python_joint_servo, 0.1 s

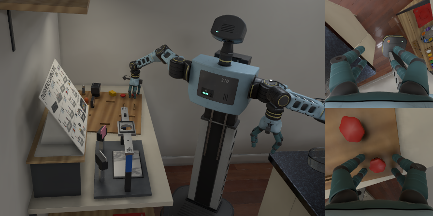R joints 89 143 -135 51 -56 57 -116, -218 -667 29, 0 0 -100, -98 -22 0, 57, tips 19 -37 131, 19 36 131, -19 39 131, -19 -36 131. L joints 82 79 -61 126 -78 108 -41, 359 300 300, 0 0 -100, 0 -100 0, 60, tips 19 38 131, 19 -38 131, -19 -37 131, -19 38 131. Torso joints 731. Base. Camera 1510 353 978, -81 -37 -46, -46 89 9
right.servo_j([1.549, 2.498, -2.363, 0.892, -0.973, 0.988, -2.018])
right.gripper.move(0.057)
right.move_thumb(0.019, -0.037, 0.131)
right.move_index(0.019, 0.036, 0.131)
right.move_middle(-0.019, 0.039, 0.131)
right.move_ring(-0.019, -0.036, 0.131)
left.servo_j([1.430, 1.371, -1.065, 2.203, -1.369, 1.880, -0.715])
left.gripper.move(0.060)
left.move_thumb(0.019, 0.038, 0.131)
left.move_index(0.019, -0.038, 0.131)
left.move_middle(-0.019, -0.037, 0.131)
left.move_ring(-0.019, 0.038, 0.131)
torso.move(0.731)
base.move(0.000, 0.000, 0.000)

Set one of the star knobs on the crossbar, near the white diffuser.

right.servo_j([1.539, 2.506, -2.365, 0.912, -0.971, 0.979, -1.988])
right.gripper.move(0.052)
right.move_thumb(0.019, -0.034, 0.131)
right.move_index(0.019, 0.034, 0.131)
right.move_middle(-0.019, 0.035, 0.131)
right.move_ring(-0.019, -0.034, 0.131)
left.move_thumb(0.019, 0.039, 0.131)
left.move_index(0.019, -0.037, 0.131)
left.move_middle(-0.019, -0.038, 0.131)
